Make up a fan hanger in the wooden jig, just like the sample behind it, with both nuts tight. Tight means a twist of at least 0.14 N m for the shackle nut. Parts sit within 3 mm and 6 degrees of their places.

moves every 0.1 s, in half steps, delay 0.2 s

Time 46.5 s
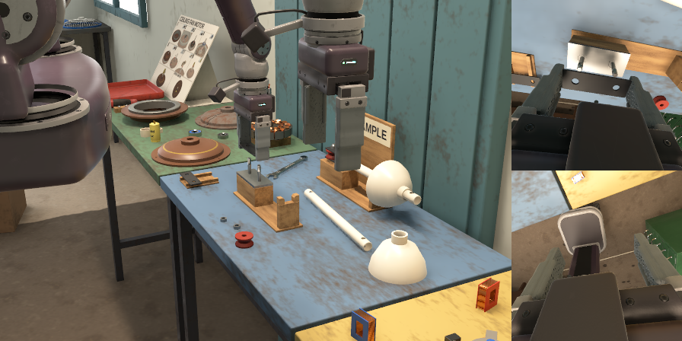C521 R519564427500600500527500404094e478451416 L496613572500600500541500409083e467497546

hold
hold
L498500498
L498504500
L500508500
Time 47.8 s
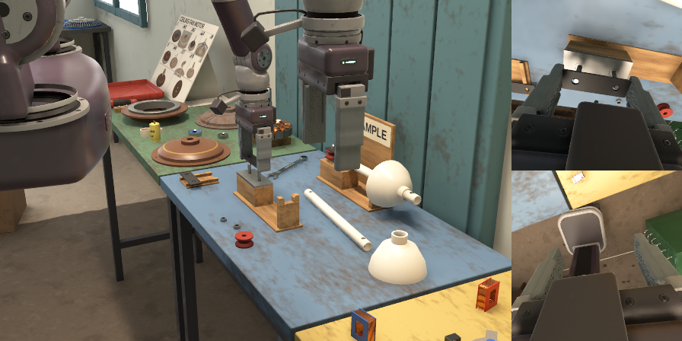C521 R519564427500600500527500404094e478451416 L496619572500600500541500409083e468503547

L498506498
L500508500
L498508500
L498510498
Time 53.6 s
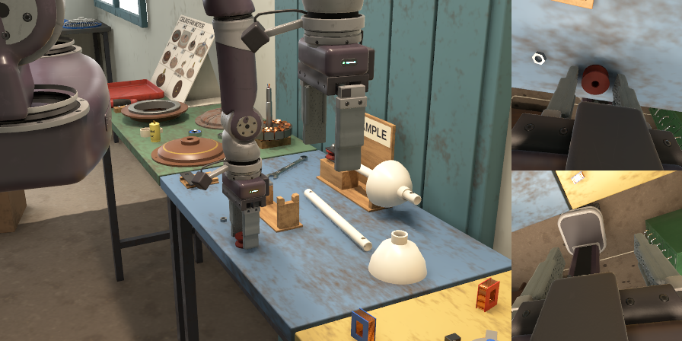C521 R519564427500600500527500404094e479451416 L491638518499600500541500409048e478511514

hold
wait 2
L498498500500500500460
L498498500500500500460
L498498500500500498461
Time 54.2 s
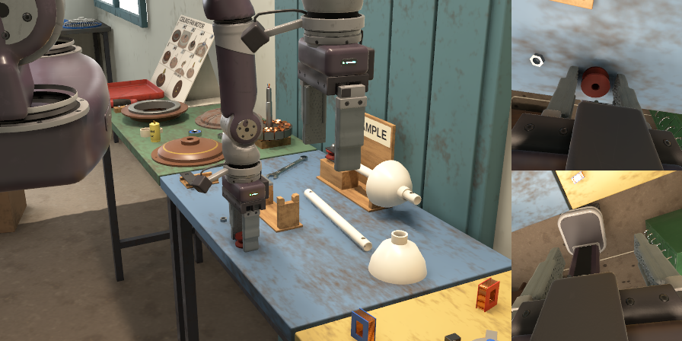C521 R519564427500600500527500404094e479451416 L491639518500600500541500409048e479513515

hold
L498498500500500500500
hold
hold
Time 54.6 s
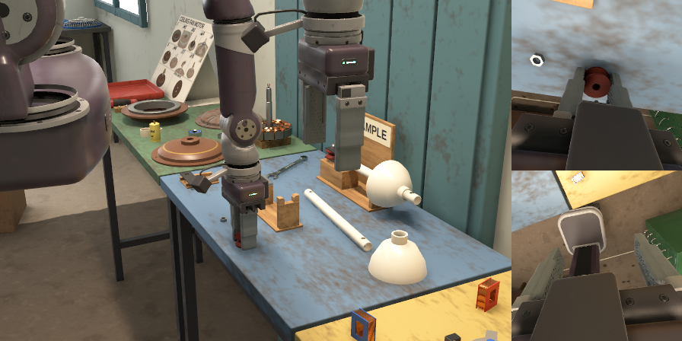C521 R519564427500600500527500404094e479451416 L491639518500600500541500409033e478512514

L498488500
L498476500
L498458500
L496444499
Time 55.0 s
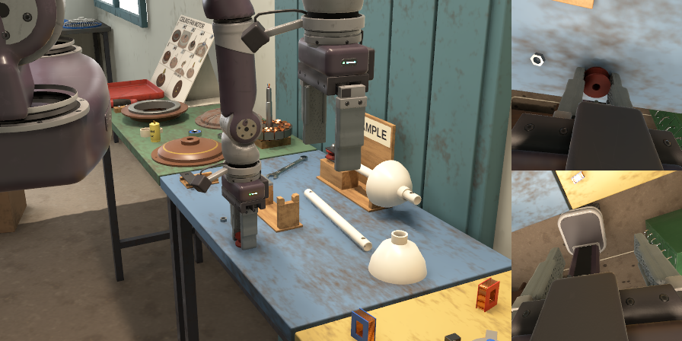C521 R519564427500600500527500404094e479451416 L490638518500600500541500409033e478512515

L498426500
L499414504
L500412520
L501424541
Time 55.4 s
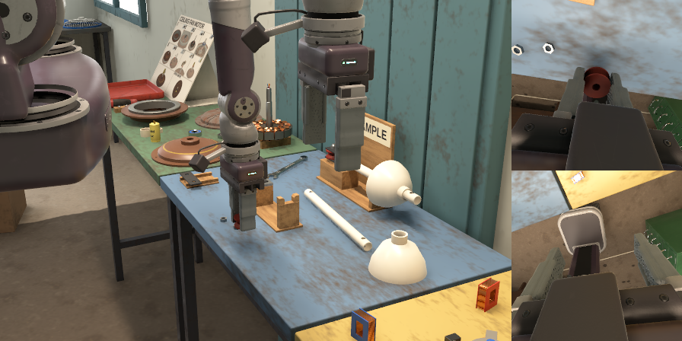C521 R519564427500600500527500404094e479451416 L490627518501600500541500409033e477501514

L504444566
L504468585
L504482593
L505486595
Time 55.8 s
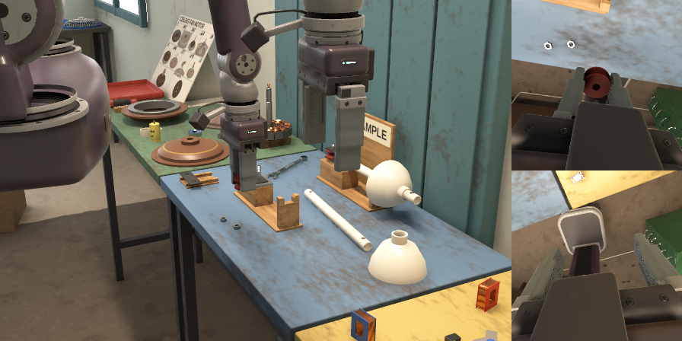C521 R519564427500600500527500404094e479451416 L491611526500600500540499409033e471487519

L501488595
L499490594
L499492594
L500492592
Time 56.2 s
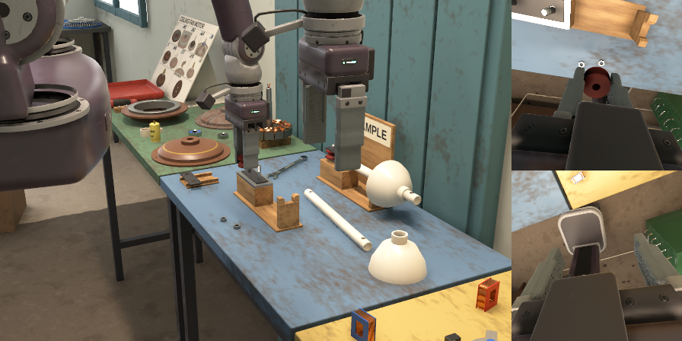C521 R519564427500600500527500404094e479451416 L492608546500600499541499409033e467487531

L502492593
L502494591
L501508576
L500522553
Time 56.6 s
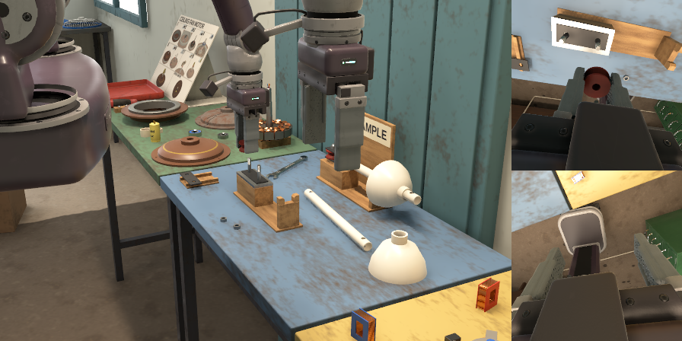C521 R519564427500600500527500404094e479451416 L492607563500600499541499409033e464490541

L500526529
L498524510
L498514500
hold
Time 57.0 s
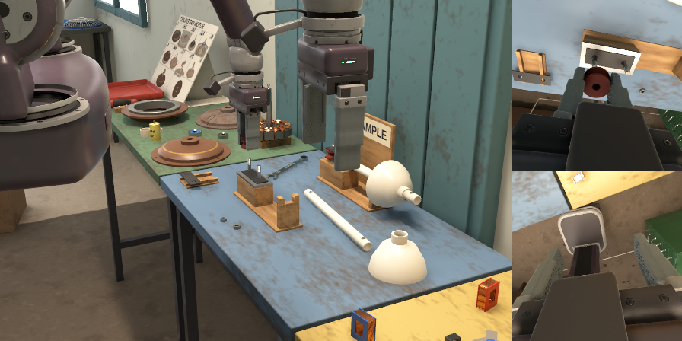C521 R519564428500600500527500404094e479451416 L493610577500600499541499409033e463497547

hold
hold
L498498500
L498502500
L498506500
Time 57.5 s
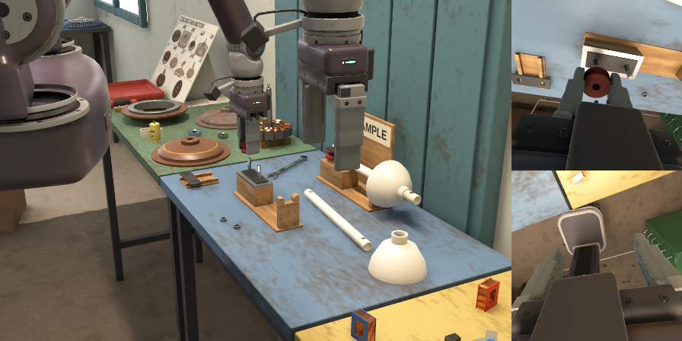C521 R519564427500600500527500404094e479451416 L493612577500600500541500409033e463499548

L500510500
L500510500
L498508498
L498506498
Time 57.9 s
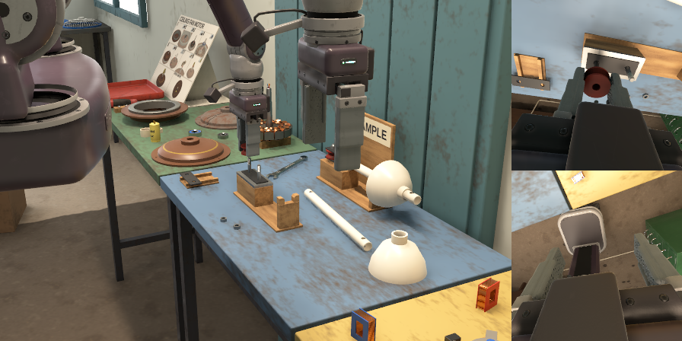C521 R519564427500600500527500404094e479451416 L493614578500600500541500409033e463501548

L498504498
L500504498
L498504498
L498506498
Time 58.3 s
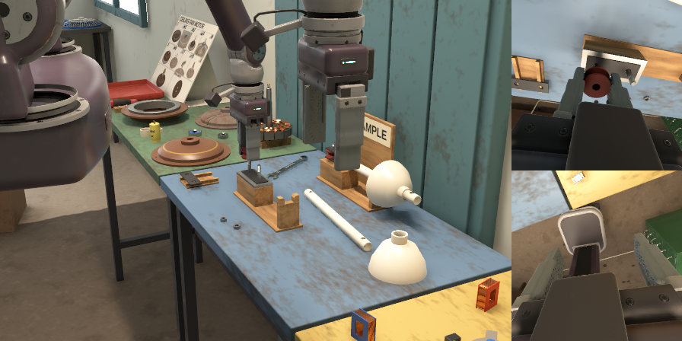C521 R519564427500600500527500404094e479451416 L493616578500600500541500409033e464502548

L496508499
L498508500
L498508500
L498508498
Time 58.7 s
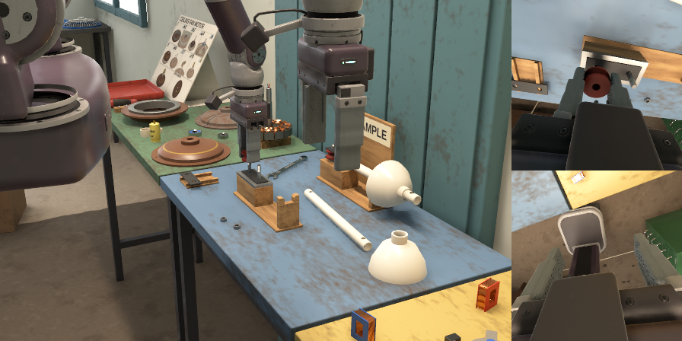C521 R519564427500600500527500404094e479451416 L493618578500600500541500409033e464504548

L498508498
L498510498
L498510498
L498508498
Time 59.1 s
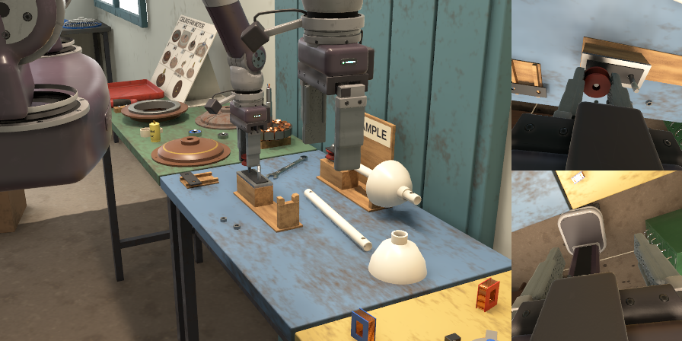C521 R519564427500600500527500404094e479451416 L493620578500600500541500409033e464506549

L498508500
L498508500
L498506498
L498502498
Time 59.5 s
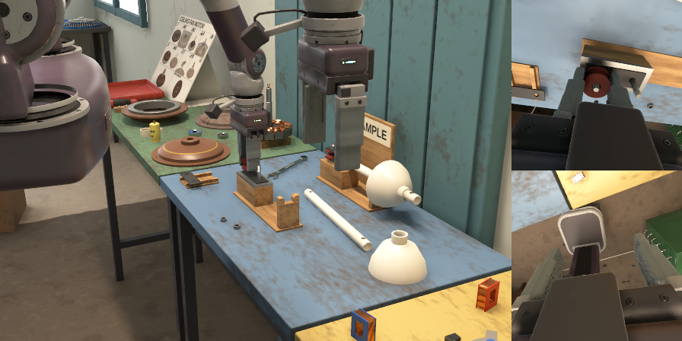C521 R519564427500600500527500404094e479451416 L493622578500600500541500409033e464508549

L497502497
L497502497
L498502498
hold
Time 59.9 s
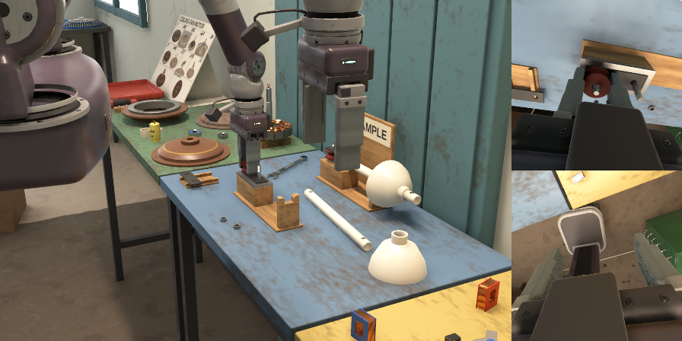C521 R519564427500600500527500404094e479451416 L493624578500600500541500409033e464509549

hold
L498498498
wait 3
L498498500500500500514
L498498500500500500513
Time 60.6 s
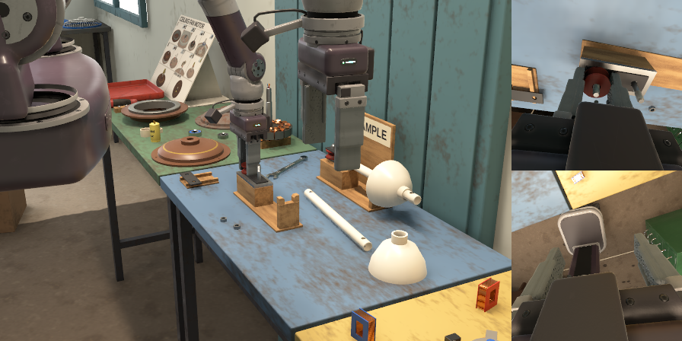C521 R519564427500600500527500404094e479451416 L493625578500600500541500409033e464510549

hold
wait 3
L498494498
L500490498
L500484498
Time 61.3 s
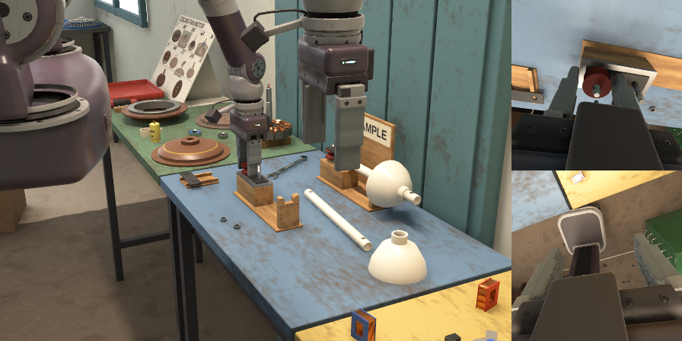C521 R519564427500600500527500404094e479451416 L493625578500600500541500409046e464510549

L498478498
L498472498
L498468498
L498464498
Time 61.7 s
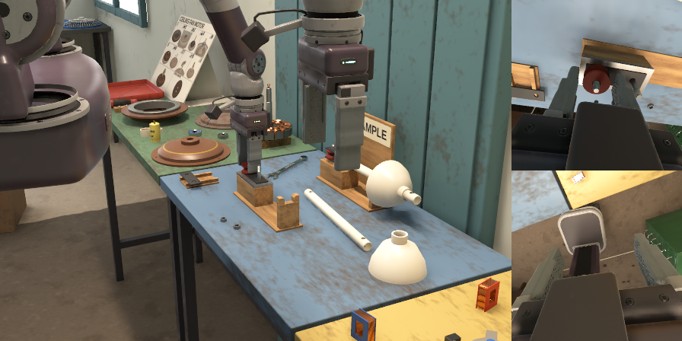C521 R519564427500600500527500404094e479451416 L493623578500600500541500409046e464508549

L500460500500502500500
L500458498500514500500
L503456497500528500500
L510456492500536500500
